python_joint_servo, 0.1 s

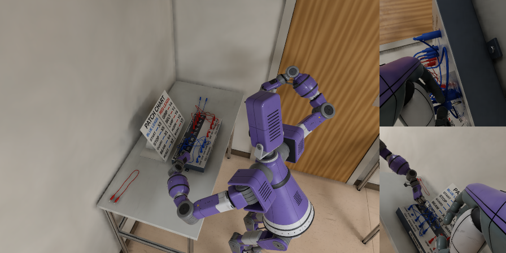R joints 98 112 -39 105 147 -85 -42, 290 -380 419, 16 22 -96, 58 77 27, 10, tips 17 29 107, 18 65 107, 6 43 75, -10 41 66. L joints 75 41 -65 88 118 -28 -136, 600 38 84, 82 -40 -41, 44 90 -1, 1, tips 16 -34 107, 18 -56 109, 7 -45 63, -10 -43 56. Torso joints 442. Base. Camera -159 900 1466, 44 -56 -70, -79 -61 -1
right.servo_j([1.716, 1.961, -0.675, 1.839, 2.560, -1.480, -0.726])
right.gripper.move(0.010)
right.move_thumb(0.017, 0.029, 0.107)
right.move_index(0.018, 0.065, 0.107)
right.move_middle(0.006, 0.043, 0.075)
right.move_ring(-0.010, 0.041, 0.066)
left.servo_j([1.302, 0.720, -1.132, 1.540, 2.058, -0.486, -2.372])
left.gripper.move(0.001)
left.move_thumb(0.016, -0.034, 0.107)
left.move_index(0.018, -0.056, 0.109)
left.move_middle(0.007, -0.045, 0.063)
left.move_ring(-0.010, -0.043, 0.056)
torso.move(0.442)
base.move(0.000, 0.000, 0.000)

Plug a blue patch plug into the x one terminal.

right.servo_j([1.715, 1.959, -0.674, 1.839, 2.559, -1.480, -0.725])
right.move_middle(0.005, 0.043, 0.074)
right.move_ring(-0.010, 0.041, 0.065)
left.servo_j([1.298, 0.704, -1.132, 1.520, 2.056, -0.490, -2.381])
left.gripper.move(0.000)
left.move_thumb(0.018, -0.044, 0.102)
left.move_index(0.020, -0.047, 0.104)
